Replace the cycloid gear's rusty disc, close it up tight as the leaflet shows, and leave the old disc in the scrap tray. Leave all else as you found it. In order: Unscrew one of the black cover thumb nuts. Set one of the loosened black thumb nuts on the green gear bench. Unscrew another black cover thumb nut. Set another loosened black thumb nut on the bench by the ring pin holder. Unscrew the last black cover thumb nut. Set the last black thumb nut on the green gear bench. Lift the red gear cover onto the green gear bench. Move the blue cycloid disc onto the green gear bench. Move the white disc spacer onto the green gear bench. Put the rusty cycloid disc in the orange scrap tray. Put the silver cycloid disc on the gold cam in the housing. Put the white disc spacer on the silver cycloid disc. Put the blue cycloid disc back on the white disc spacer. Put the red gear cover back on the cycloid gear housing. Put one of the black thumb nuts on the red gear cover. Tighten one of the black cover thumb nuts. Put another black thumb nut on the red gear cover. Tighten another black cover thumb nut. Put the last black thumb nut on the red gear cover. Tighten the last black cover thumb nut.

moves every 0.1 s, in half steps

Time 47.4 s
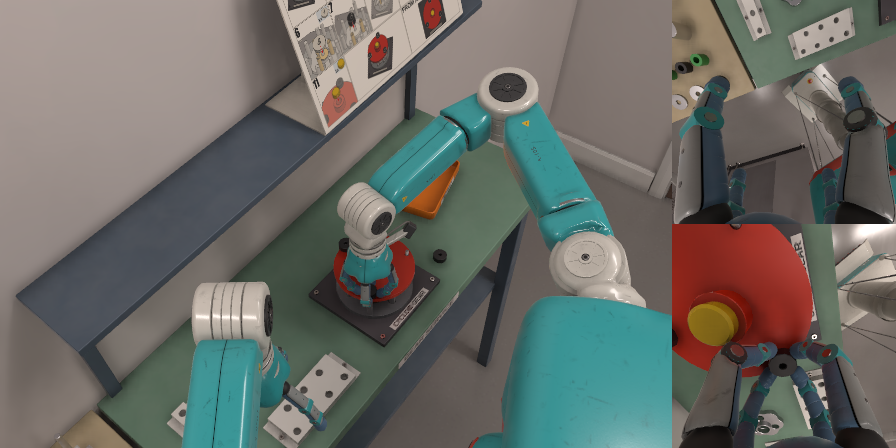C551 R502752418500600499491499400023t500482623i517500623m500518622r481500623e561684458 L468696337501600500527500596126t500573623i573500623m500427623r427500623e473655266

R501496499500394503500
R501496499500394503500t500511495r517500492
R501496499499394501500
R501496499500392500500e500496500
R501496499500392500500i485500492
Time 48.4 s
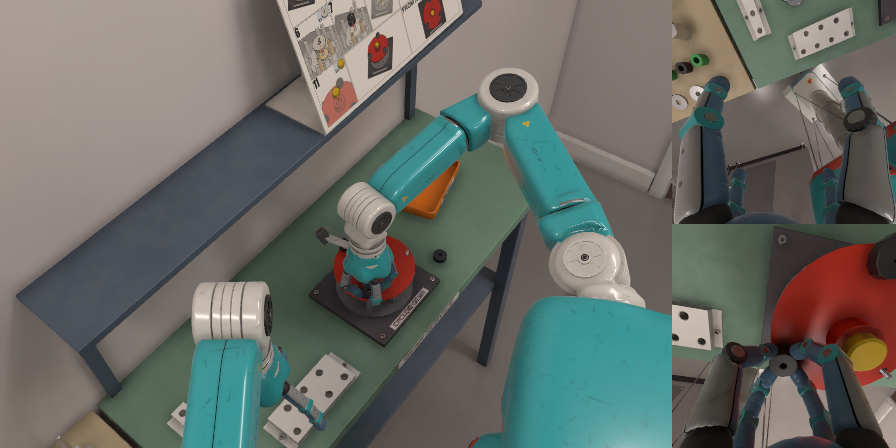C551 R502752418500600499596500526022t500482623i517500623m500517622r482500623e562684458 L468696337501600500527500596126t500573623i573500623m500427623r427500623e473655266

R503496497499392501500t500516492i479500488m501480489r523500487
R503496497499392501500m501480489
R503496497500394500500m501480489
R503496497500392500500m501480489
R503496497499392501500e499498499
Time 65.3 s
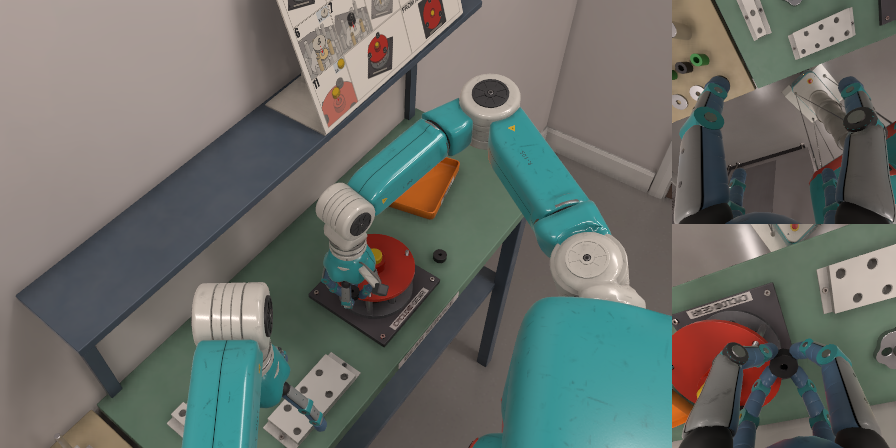C551 R493749415500600499404500529021t500482623i517500623m500517622r483500623e553685456 L468696336501600500527500596126t500573623i573500623m500427623r427500623e473655266

R468514488503602500500i477498487r523498487
R470516489501604499500i477498487r523498487
R471518490500604500500i477498487r523498487e472508489
R473520492500604500500i477498487r523498487
R476522494501602501500t500516492i477498487r523498487
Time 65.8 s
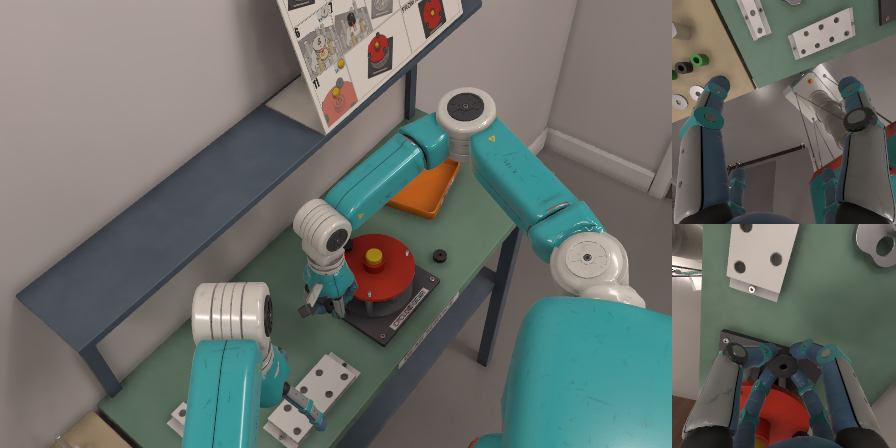C551 R484755412501600500471501596021t500482623i517500623m500517622r483500623e544689452 L468696336501600500527500596126t500573623i573500623m500427623r427500623e473655266

R477526493501602501500i477498487r523498487
R479528497500602500500i477498487r523498487
R482532500500604500500i477498487r523498487
R487536502500602500500i477498487r523498487
R492538503501600499500i477498487r523498487
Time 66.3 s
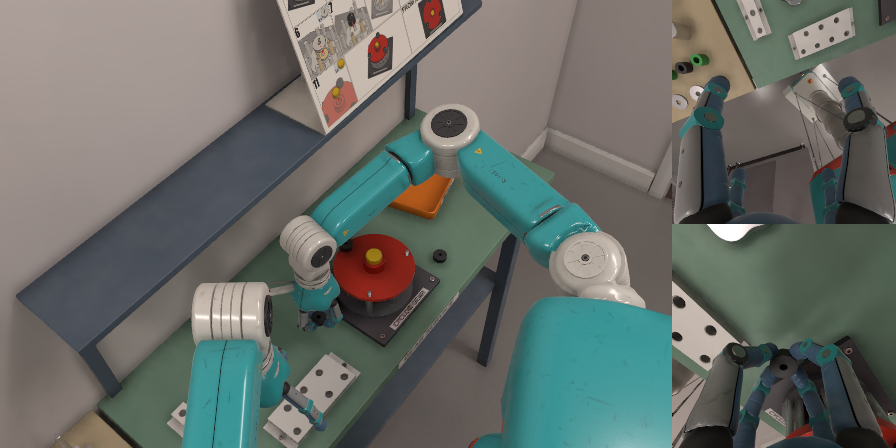C551 R479763411500600499555500583021t500482623i517500623m500517622r483500623e539695450 L468696336501600500527500596126t500573623i573500623m500427623r427500623e473655266

R496538504503590500500i477498487r523498487
R500536503501574501500i477498487r523498487e497518497
R501528501501542501500i477498487r523498487e497512497
R503518500500514500500i477498487r523498487e499506499
R503508500i477498487r523498487
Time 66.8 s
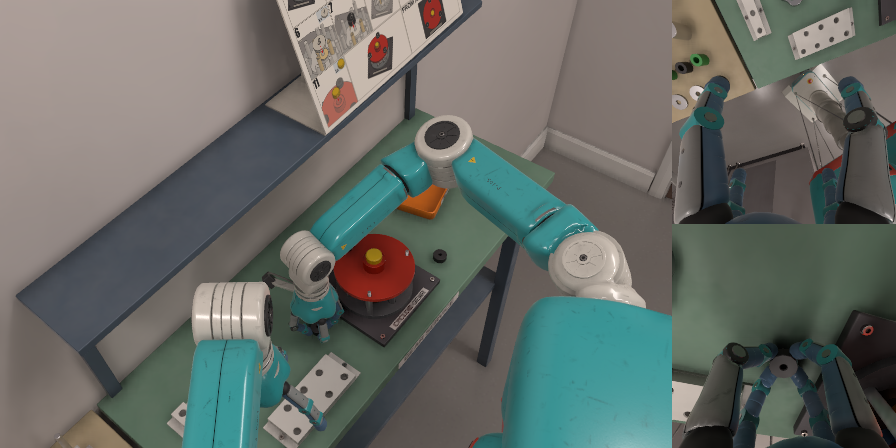C551 R478773412500600500594500535021t500482623i517500623m500517622r483500623e537699449 L468696337501600500527500596126t500573623i573500623m500427623r427500623e473655266

Ri477498487r523498487
Ri477498487r523498487
Ri477498487r523498487
Rt500512494i482498491m500485492r518498491
Rt500504499i494499498m500494498r506499498
R501498499t500499500i501500500m500501500r499500500
Rt500498500i502500500m500502500r498500500
R501496499t500497500i503500500m500503500r497500500
R500492500t500496500i504500500m500504500r496500500
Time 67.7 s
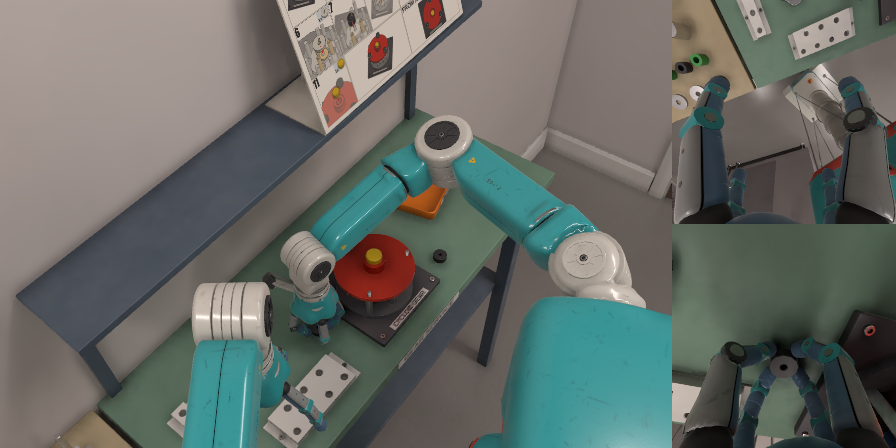C551 R478773412500600500594500534026t500480623i520500624m500520623r480500624e537699449 L468696336501600500527500596126t500573623i573500623m500427623r427500623e473655266

R501484501500504500500t500493499i508500499m500507500r493500499
R503462503501530501500t500495500i506500500r494500500
R505440507502562504500r496500500
R509430514502586504500i502500500
R513432522502598504500
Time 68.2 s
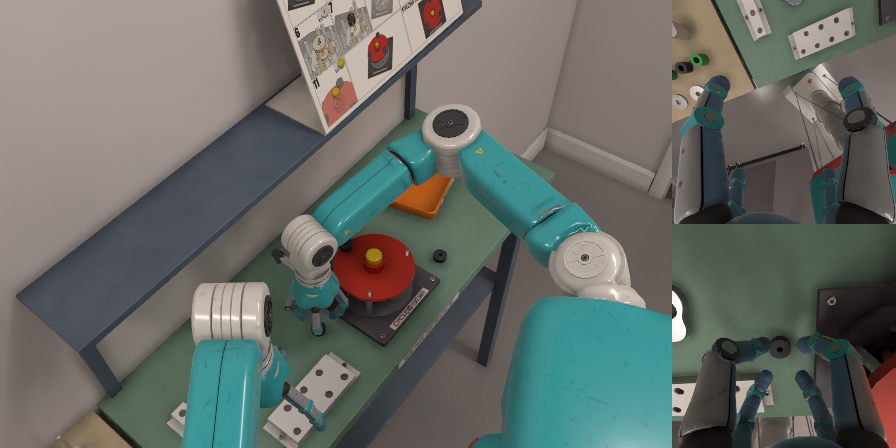C551 R479762414498600501600502493039t500474623i526500623m500526623r474500623e540694451 L468696336501600500527500596126t500573623i573500623m500427623r427500623e473655266

R518436531502604504500
R521444537499604504500
R523454544499604504500
R524462548499604504500e545474516
R526472552499606507500e545472513
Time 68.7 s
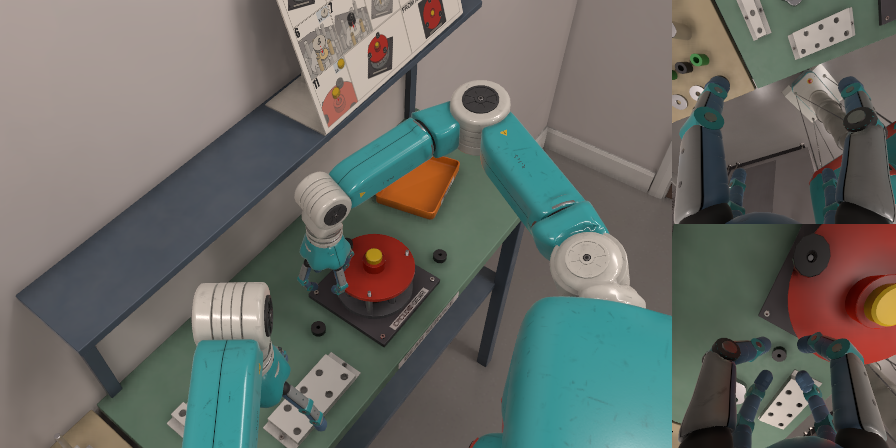C551 R483749424496600503557505418039t500474623i527500623m500527623r474500623e551686455 L468696336501600500527500596126t500573623i573500623m500427623r427500623e473655266

R528480556498606509500
R531488562496604507500
R528498565496602507500
R523514558496592507500
R520526547496574507500
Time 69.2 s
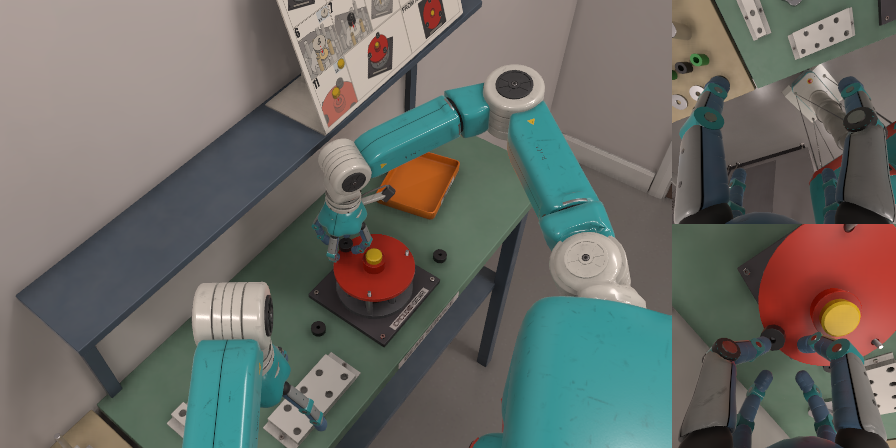C551 R491748442492600506456502410039t500474623i527500623m500527623r474500623e564683458 L468696336501600500527500596126t500573623i573500623m500427623r427500623e473655266

R512526526499542504500
R505518507
R501508499500502500500
hold
hold
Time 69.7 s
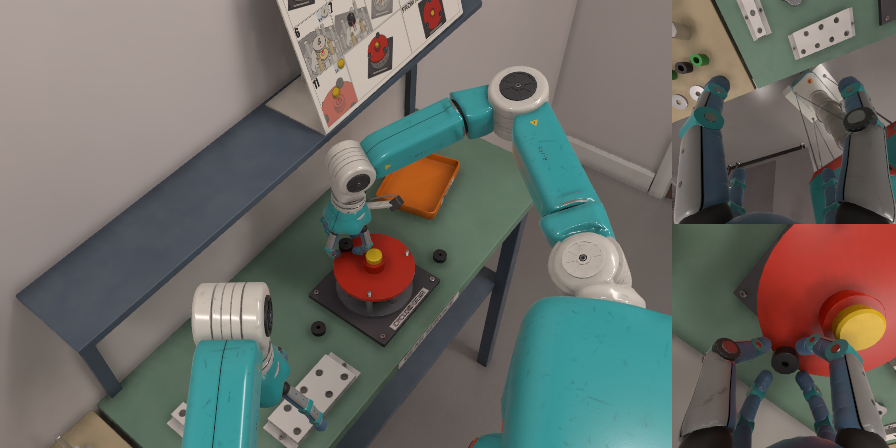C551 R492752445492599507439500421039t500474623i524500622m500527623r474500623e566684459 L468696337501600500527500596126t500573623i573500623m500427623r427500623e473655266

Ri503500501
R503500497t500505500i498500501m500497501r504500500
R503502497t500506500i497500501m500496501r505500500
Rt500506500i496500501r505500500
Rt500506500i496500500m500494500r506500500
R503498500501498501500t500506500i495500500m500494500r505500500
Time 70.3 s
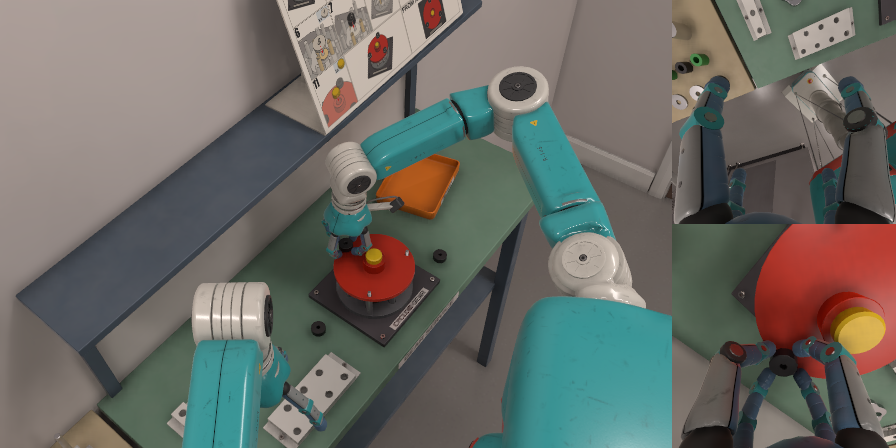C551 R492753445492599507439500420029t500480624i520500623m500523624r479500623e566684459 L468696336501600500527500596126t500573623i573500623m500427623r427500623e473655266

R503498500501496501500t500501500i495500500m500494500r506500500
R501498499501494499500t500500499i499500500m500494499r501500499
R500498500501488499500t500509496i490500496m500490495r511500495
R500498500501476499500t500522488i474500484m500474484r528500483
R501498501505444497500t500531479i462500469m500463470r539500469
